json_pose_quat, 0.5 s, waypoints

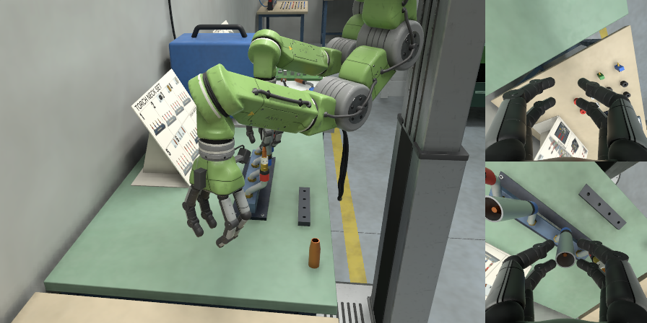R 326 31 179, 3 1 -100, -61 79 -1, 34, tips 18 -25 147, 18 25 147, -18 25 146, -18 -25 146. L 370 486 201, 4 7 -100, -86 50 0, 34, tips 18 25 147, 18 -25 146, -18 -25 146, -18 25 146. Base. Camera 230 1089 652, 13 -88 -45, -99 -13 -3
{"right": {"position": [0.326, 0.031, 0.179], "rotation": [0.015, -0.325, 0.946, -0.002], "gripper": 0.034, "thumb": [0.018, -0.025, 0.147], "index": [0.018, 0.025, 0.147], "middle": [-0.018, 0.025, 0.146], "ring": [-0.018, -0.025, 0.146]}, "left": {"position": [0.370, 0.486, 0.201], "rotation": [0.036, -0.498, 0.866, 0.019], "gripper": 0.034, "thumb": [0.018, 0.025, 0.147], "index": [0.018, -0.025, 0.146], "middle": [-0.018, -0.025, 0.146], "ring": [-0.018, 0.025, 0.146]}, "base": [0.000, 0.000, 0.000]}

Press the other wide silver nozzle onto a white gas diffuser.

{"right": {"position": [0.330, 0.032, 0.179], "rotation": [0.010, -0.325, 0.946, -0.001], "gripper": 0.030, "thumb": [0.018, -0.021, 0.147], "index": [0.018, 0.022, 0.147], "middle": [-0.018, 0.023, 0.147], "ring": [-0.018, -0.023, 0.147]}, "left": {"rotation": [0.036, -0.497, 0.867, 0.019], "thumb": [0.018, 0.025, 0.146], "middle": [-0.018, -0.024, 0.146], "ring": [-0.018, 0.024, 0.146]}}
